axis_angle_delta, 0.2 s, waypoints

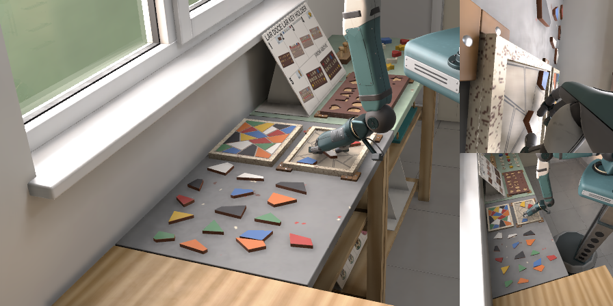R 488 191 15, 68 -24 -69, 33 94 0, 19, tips 16 23 107, 17 71 108, 6 43 74. Base. Camera -1030 974 866, 85 -28 -44, -34 -94 -8

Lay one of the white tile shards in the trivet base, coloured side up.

position: 0.0 0.0 -0.2; rotation: 0.72 0.27 0.64 0.1; gripper: 1.9; thumb: 0.0 0.0 0.0; index: -0.1 0.0 0.0; middle: 0.0 0.0 -0.1
base: 0.0 0.0 0.0
